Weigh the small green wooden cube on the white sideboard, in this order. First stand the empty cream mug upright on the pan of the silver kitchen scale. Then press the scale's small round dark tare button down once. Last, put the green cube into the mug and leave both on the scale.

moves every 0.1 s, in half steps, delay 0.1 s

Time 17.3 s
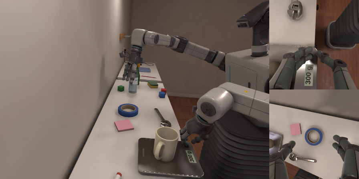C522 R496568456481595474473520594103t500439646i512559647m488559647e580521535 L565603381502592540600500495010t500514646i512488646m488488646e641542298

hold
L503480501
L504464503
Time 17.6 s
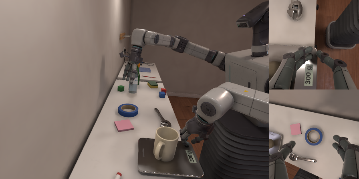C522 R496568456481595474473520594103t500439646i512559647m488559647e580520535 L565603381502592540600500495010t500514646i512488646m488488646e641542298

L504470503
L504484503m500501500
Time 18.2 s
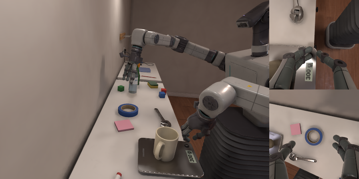C522 R496568456481595474473520594103t500439646i512559647m488559647e580520536 L565598381502592540600500495010t500514646i512488646m488487647e641542298

R483500566500514496500t500512500i500489500m500489500 L499432478
R480500581502518495500i500489500m500489500 L500424454
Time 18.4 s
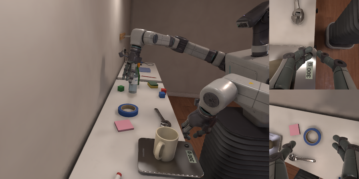C522 R495568459481595475476520595099t500442646i512558647m488557647e581521537 L565594381502592540600500495010t500514646i512488646m488487647e641541298

R478498589502520495500t500506500i500489500m500489500e505502518 L500432429
R477498592502520495500t500504500i500489500m500488500e506500515 L498446412
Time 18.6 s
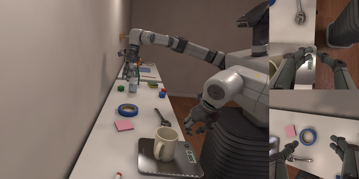C522 R493568467481595476483521596084t500450646i512550647m488550647e581522540 L565586377502592540600500495010t500514646i512488646m488487647e643541298

R475498593502522495500t500504500i500489500m500490500e505502513 L497458402
R473498597502524495500t500506500i500495500m500495500e503506510 L496464400
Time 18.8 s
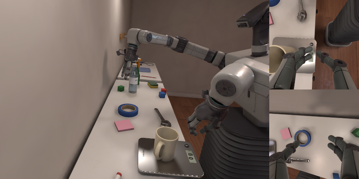C522 R490568477482596478490520597076t500452646i512544647m488544647e582521542 L564581368502592540600500495010t500514646i512488646m488487647e648540297

R479504596502524495500t500508500i500496500m500497500e502510512 L498470401
R482502596500524496500t500499500m500498500e505506518 L497466402
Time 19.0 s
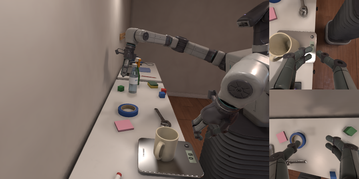C522 R487569487482596480499520598068t500454646i512539647m488539647e583522544 L564577357502591541600500495010t500514646i512488646m488487647e651541297

R487506598501526497500t500507499i500490499m500490499e507506521 L499468407
R492508598501530497500t500503500i500499500m500499500e508508523 L501472418
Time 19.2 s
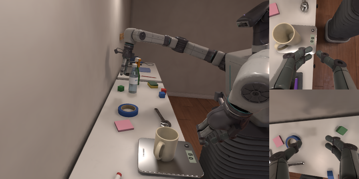C522 R485569494482597482506520598064t500458646i512538647m488538647e584522547 L563575349502591541600500495010t500514646i512488646m488487647e653542297

R497508595501534497500t500508499i500495499m500496499e513508525 L501474436
R501520598499536494500t500502500i500504500m500504500e511512521 L502482453
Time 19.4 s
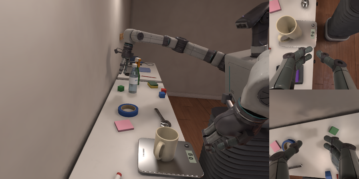C522 R484570506481597484518520596056t500460645i512533647m488533646e586522550 L563572338502591541600500495010t500514646i512488646m488487647e654542297

R502540579499540485500i500503500 L502490478
R499560557498542476500t500499500 L502498495
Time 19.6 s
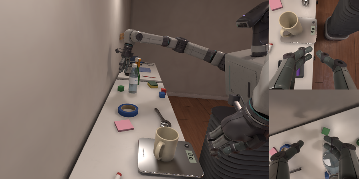C522 R483571514481597486528519594054t500463645i512534646m488534646e588523554 L563570333502591541600500495010t500514646i512488646m488487647e655542297

R496566527500534475500
R497564511502522478500
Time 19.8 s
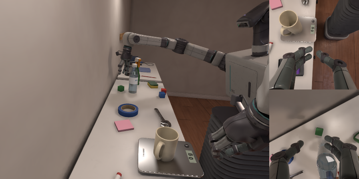C522 R483578523487598487546517587057t500463645i512536647m488536646e586526551 L563570331502591540600500495010t500514646i512488646m488487647e655542297

R501550502502510487500
R504532503
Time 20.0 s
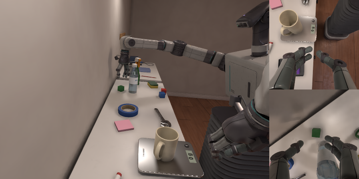C522 R483585524495599489555512583058t500462645i512537647m488537646e582529546 L563570331502592540600500495010t500514646i512488646m488487647e654542297

R504514503
R504504503
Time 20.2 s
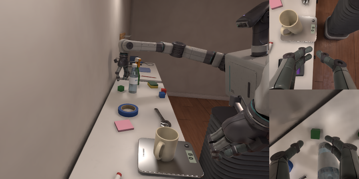C522 R483589524497599489556511582058t500462645i512537647m488537646e582531545 L563570331502592540600500495010t500514646i512488646m488487647e654542297

hold
hold
